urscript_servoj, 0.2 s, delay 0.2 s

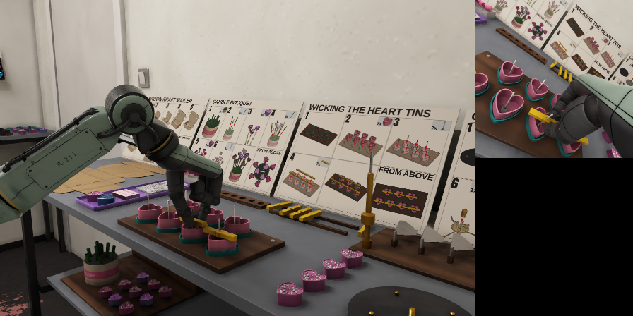R joints 28 -10 134 15 -85 -19, 456 -120 62, 6 0 -100, 99 -9 6, 2, tips 19 42 149, 21 72 151, 8 54 76, -13 52 67. Torso joints 670. Base. Camera -26 -736 329, 68 71 -19, 72 -70 0
servoj([0.4914, -0.1810, 2.3363, 0.2597, -1.4896, -0.3318])
rq_move(251)
set_thumb([0.019, 0.042, 0.149])
set_index([0.021, 0.072, 0.151])
set_middle([0.008, 0.054, 0.076])
set_ring([-0.013, 0.052, 0.067])
set_torso([0.670])
set_base([0.000, 0.000, 0.0000])

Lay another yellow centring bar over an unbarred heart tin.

rq_move(236)
set_thumb([0.019, 0.037, 0.149])
set_index([0.020, 0.075, 0.151])
set_middle([0.008, 0.053, 0.084])
set_ring([-0.013, 0.050, 0.073])
